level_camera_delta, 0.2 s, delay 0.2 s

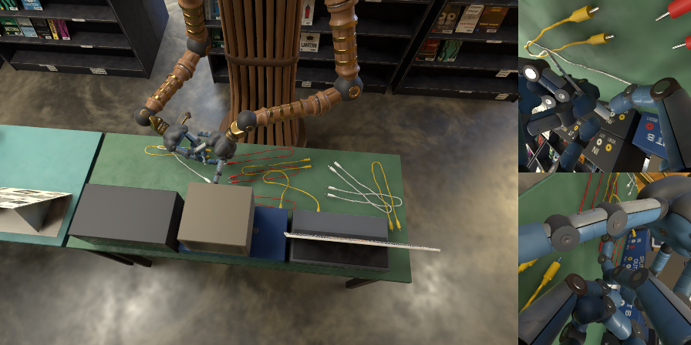R -277 1179 623, 80 41 -44, -23 -47 -85, 0, tips 0 16 152, 9 1 178, 0 -24 111, -10 1 179. L -267 1179 590, -69 67 -26, 67 73 12, 24, tips 0 22 162, 143 0 160, 0 -22 162, -143 0 160. Base. Camera 2061, -2 91 41, 100 3 0

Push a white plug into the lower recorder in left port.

R500500500t500503497i485499490m500498502r516501490 L513491498500500500502t500501501i502500498m500499501r497500498 B500500500
